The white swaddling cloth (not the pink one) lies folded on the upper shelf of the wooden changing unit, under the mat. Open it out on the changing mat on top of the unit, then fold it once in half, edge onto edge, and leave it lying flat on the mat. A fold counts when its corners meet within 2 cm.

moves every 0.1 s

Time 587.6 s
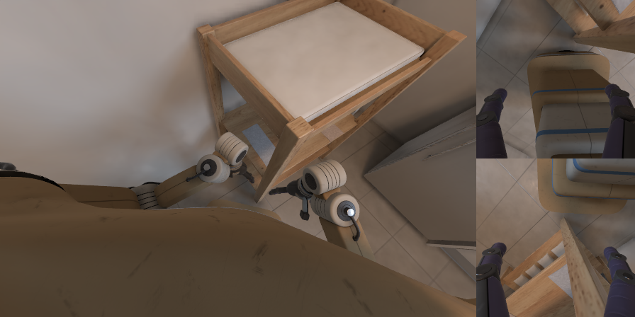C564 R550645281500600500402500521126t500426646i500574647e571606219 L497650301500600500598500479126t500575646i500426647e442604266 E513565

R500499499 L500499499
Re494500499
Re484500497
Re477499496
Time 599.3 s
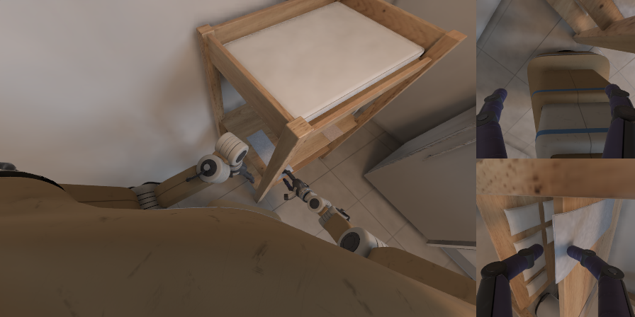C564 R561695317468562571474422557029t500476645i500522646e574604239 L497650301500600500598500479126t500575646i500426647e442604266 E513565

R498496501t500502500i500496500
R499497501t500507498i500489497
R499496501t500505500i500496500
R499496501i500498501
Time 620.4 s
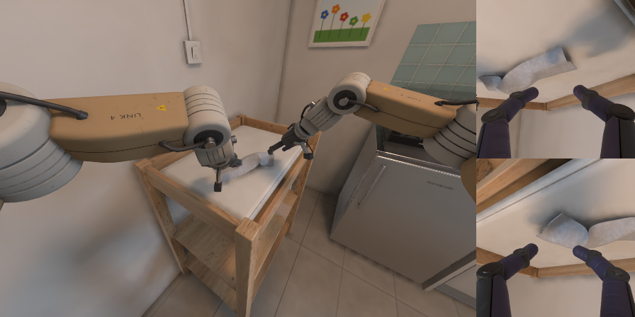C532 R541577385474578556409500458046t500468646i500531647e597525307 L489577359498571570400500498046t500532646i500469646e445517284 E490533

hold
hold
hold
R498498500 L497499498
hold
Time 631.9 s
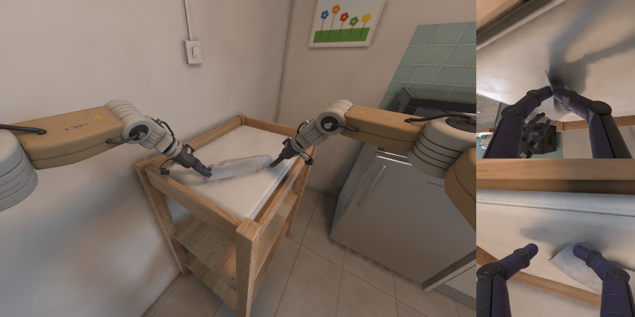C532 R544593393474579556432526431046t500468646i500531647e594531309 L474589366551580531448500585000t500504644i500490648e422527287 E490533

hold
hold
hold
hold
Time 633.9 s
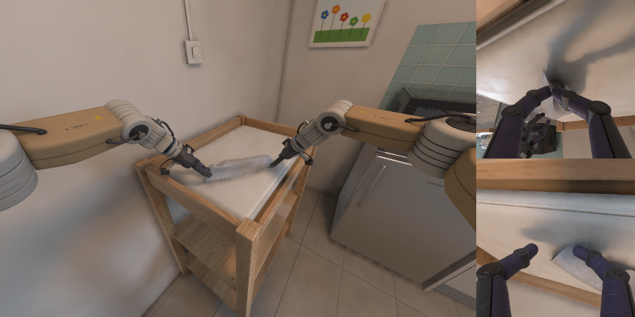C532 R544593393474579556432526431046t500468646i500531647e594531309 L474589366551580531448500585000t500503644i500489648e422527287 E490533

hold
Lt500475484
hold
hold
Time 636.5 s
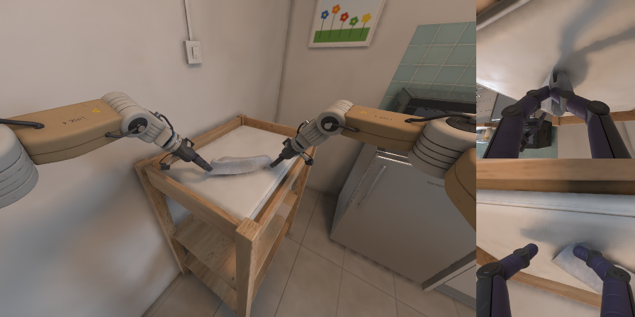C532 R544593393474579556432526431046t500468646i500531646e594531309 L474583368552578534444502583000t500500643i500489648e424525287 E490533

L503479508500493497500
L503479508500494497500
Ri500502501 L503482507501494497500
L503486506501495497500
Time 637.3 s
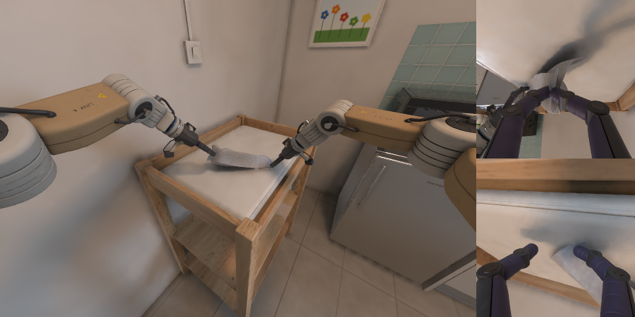C532 R544593393473579556432526431046t500468646i500531647e594531309 L477573374552576540434505575000t500500642i500489648e431523287 E490533

hold
hold
L499500498
hold
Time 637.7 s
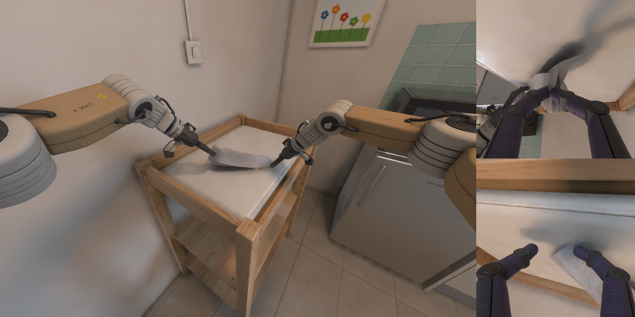C532 R544593393474579556432526431046t500468646i500531647e594531309 L477573374552575540434505575000t500500642i500489648e432523287 E490533

hold
Ri500501501 L499499497
hold
hold
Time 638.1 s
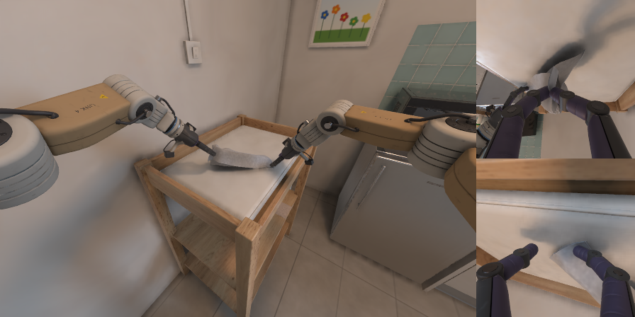C532 R544593393473579556432526431046t500468646i500531647e594531309 L477573374552575540434505575000t500500642i500489648e432523287 E490533

hold
hold
hold
hold
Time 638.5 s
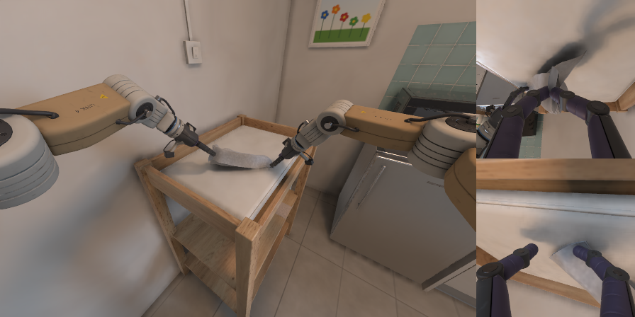C532 R544593393473579556432526431046t500468646i500531647e594531310 L477573374552575540434505575000t500500642i500489648e432523287 E490533

hold
hold
hold
hold
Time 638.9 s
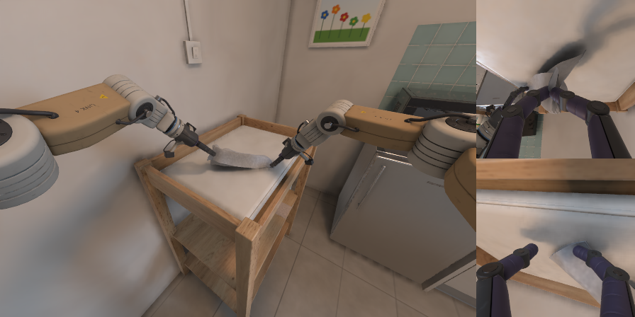C532 R544593393473579556432526431046t500468646i500531647e594531310 L477573374552575540434505575000t500500642i500489648e432523287 E490533

hold
hold
hold
hold
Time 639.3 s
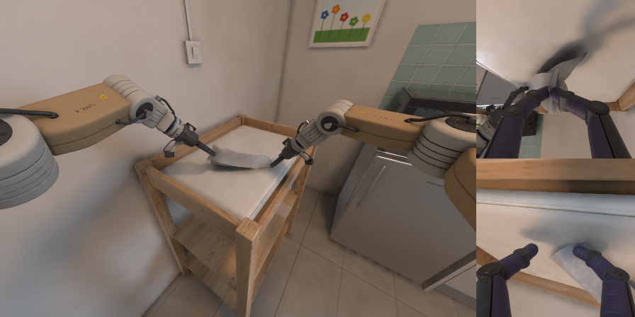C532 R544593393473579556432526431046t500468646i500531647e594531310 L477573374552575540434505575000t500500642i500489648e432523287 E490533

hold
Ri500502500
hold
hold
hold
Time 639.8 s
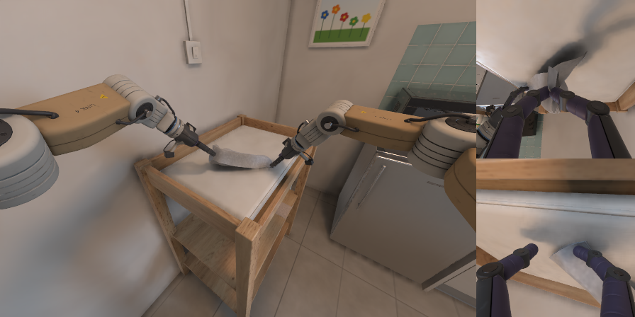C532 R544593393473579556432526431046t500468646i500531646e594531309 L477573374552575540434505575000t500500642i500489648e432523287 E490533

hold
hold
hold
hold
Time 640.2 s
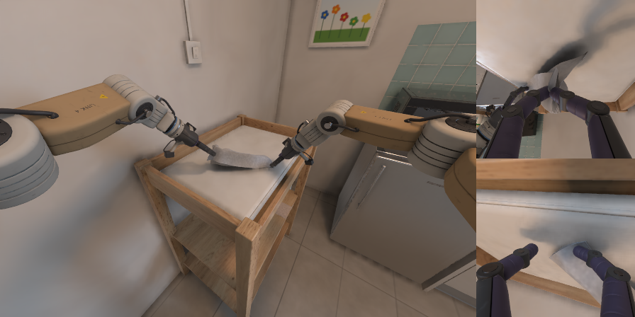C532 R544593393474579556432526431046t500468646i500531646e594531309 L477573374552575540434505575000t500500642i500489648e432523287 E490533

hold
hold
hold
Ri500502501
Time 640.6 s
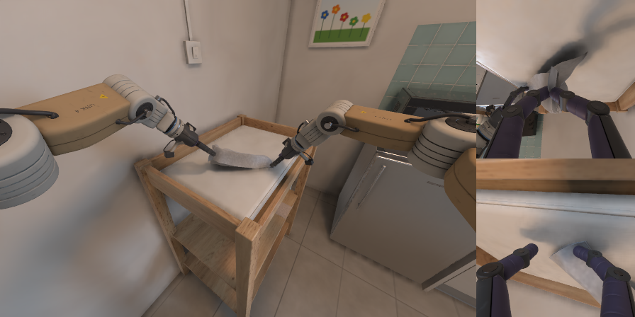C532 R544593393474579556432526431046t500468646i500531646e594531309 L477573374552575540434505575000t500500642i500489648e432523287 E490533

hold
hold
hold
hold
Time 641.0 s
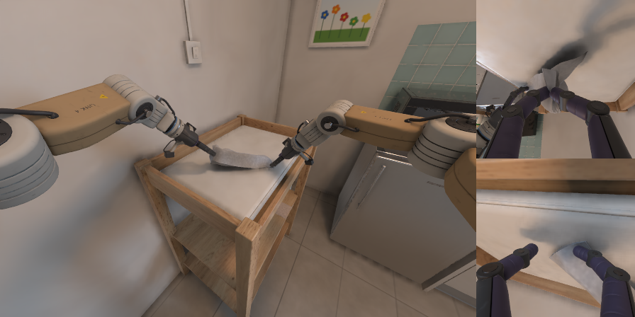C532 R544593393473579556432526431046t500468646i500531647e594531309 L477573374552575540434505575000t500500642i500489649e432523287 E490533

Ri500501501
hold
hold
hold
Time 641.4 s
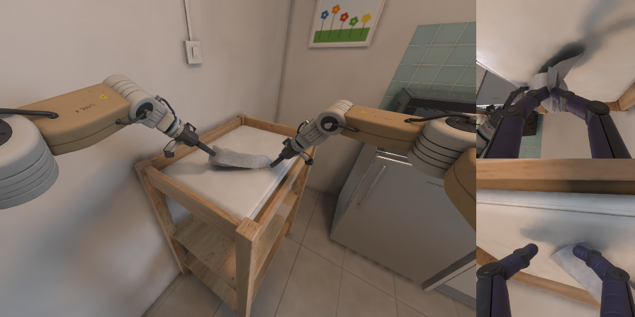C532 R544593393473579556432526431046t500468646i500531647e594531310 L477573374552575540434505575000t500500642i500489649e432523287 E490533

hold
hold
Ri500502501
hold
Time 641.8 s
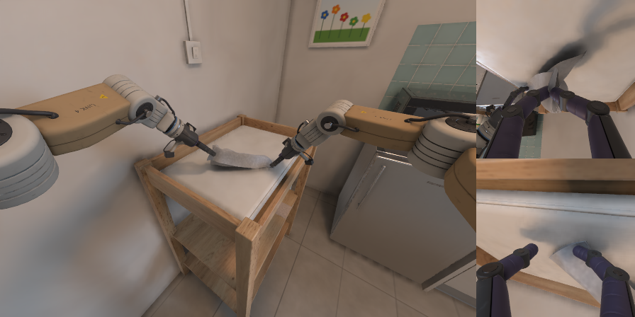C532 R544593393473579556432526431046t500468646i500531647e594531310 L477573374552575540434505575000t500500642i500489649e432523287 E490533

hold
hold
hold
Ri500502500
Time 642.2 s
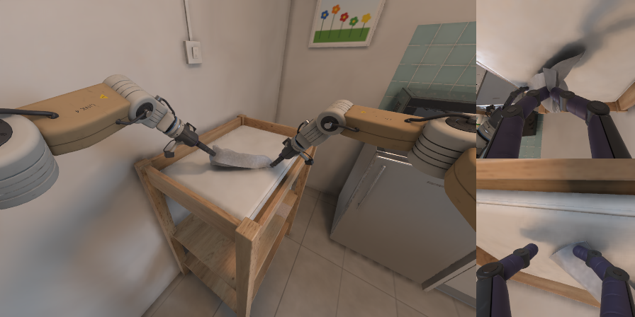C532 R544593393473579556432526431046t500468646i500531647e594531310 L477573374552575540434505575000t500500642i500489649e432523287 E490533

hold
hold
hold
hold
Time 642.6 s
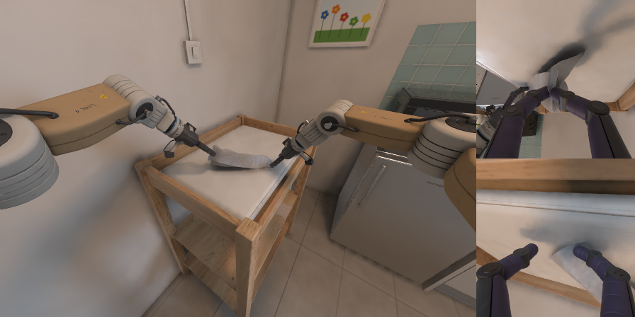C532 R544593393473579556432526431046t500468646i500531646e594531309 L477573374552575540434505575000t500500642i500489649e432523287 E490533

hold
hold
hold
hold
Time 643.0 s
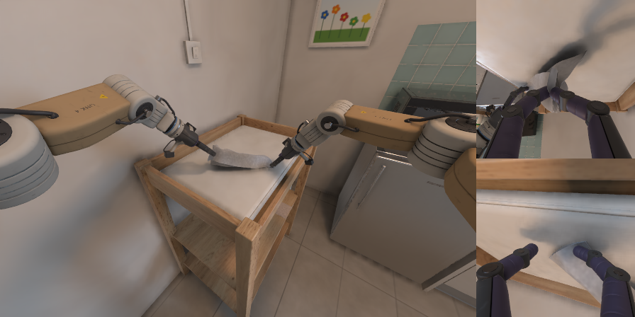C532 R544593393474579556432526431046t500468646i500531646e594531309 L477573374552575540434505575000t500500642i500489649e432523287 E490533

hold
hold
hold
hold
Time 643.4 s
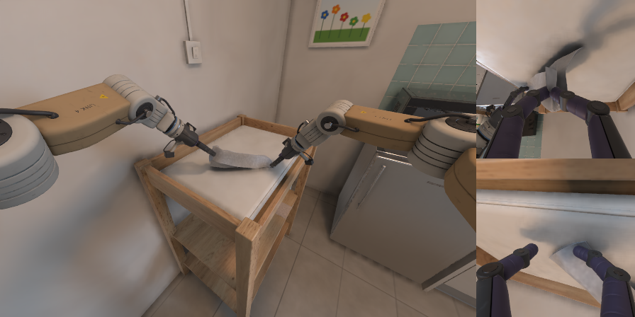C532 R544593393474579556432526431046t500468646i500531646e594531309 L477573374552575540434505575000t500500642i500489649e432523287 E490533

hold
Ri500501501
hold
hold
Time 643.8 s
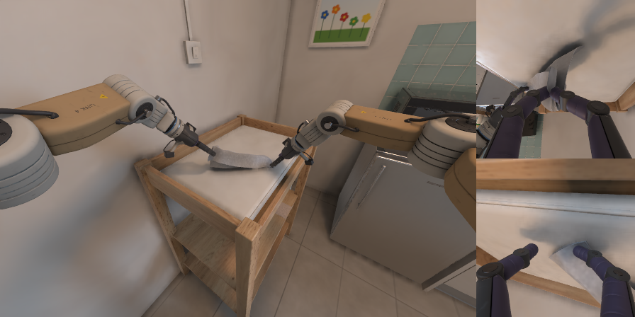C532 R544593393473579556432526431046t500468646i500531647e594531309 L477573374552575540434505575000t500500642i500489649e432523287 E490533

hold
hold
hold
hold
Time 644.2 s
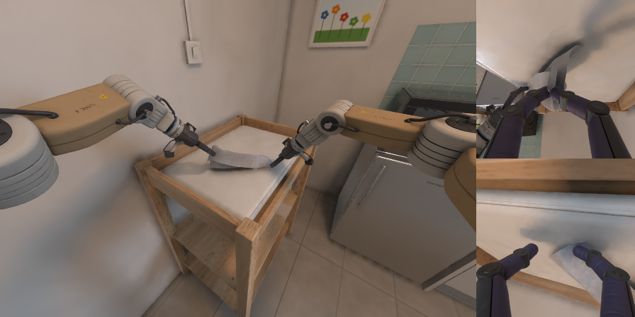C532 R544593393473579556432526431046t500468646i500531647e594531309 L477573374552575540434505575000t500500642i500489649e432523287 E490533

Ri500502501
hold
hold
hold
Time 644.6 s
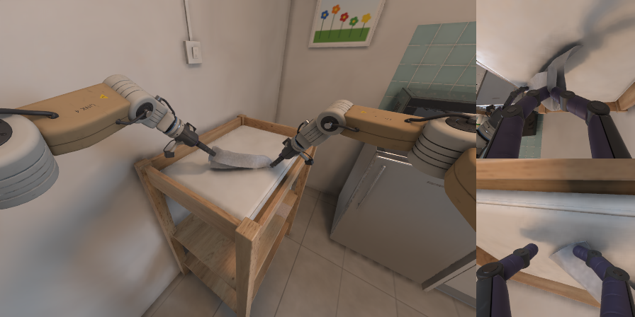C532 R544593393473579556432526431046t500468646i500531647e594531310 L477573374552575540434505575000t500501643i500489649e432523287 E490533

hold
hold
hold
hold
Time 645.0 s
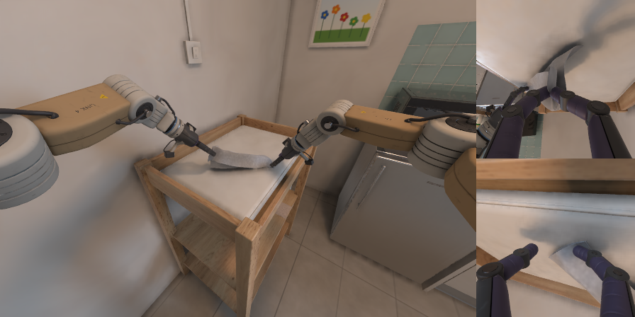C532 R544593393473579556432526431046t500468646i500531647e594531310 L477573374552575540434505575000t500501643i500489649e432523287 E490533

R497489497500503501500i500502500
R494479494499506502500
R489480492499510504500i500500499
R486488489498514505500i500499500
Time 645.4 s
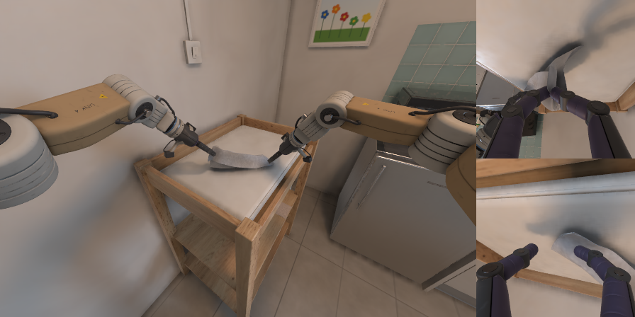C533 R541587391475579557426522437047t500468646i500532647e593528309 L477573374552575540434505575000t500501643i500489649e432523287 E490533

R486495488497516506500
R485496488497517507500i500499500
R485496488497517506500
R485495488497517506500
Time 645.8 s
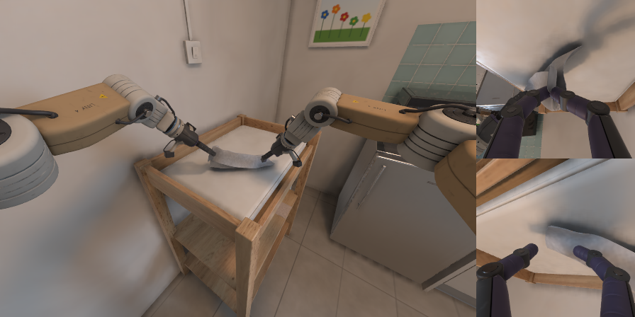C533 R535586387483579559409511459046t500468646i500531647e589528310 L477573374552575540434505575000t500501643i500489649e432523287 E490533

R485495488497516506500
R486496489497515506500
R488496491497513505500
R491497492498510504500
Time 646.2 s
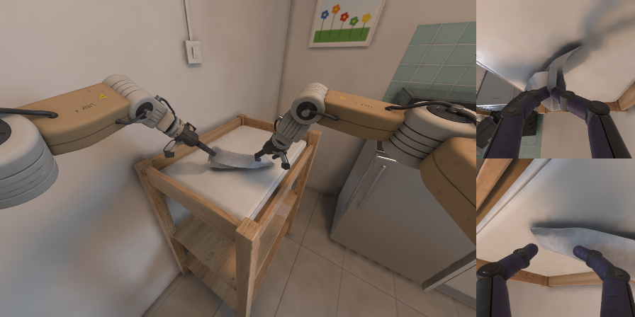C533 R530585383489581558402502479046t500468646i500531647e582527311 L477573374552575540434505575000t500501643i500489649e432523287 E490533

R494497494499506502500
R498498497
hold
hold
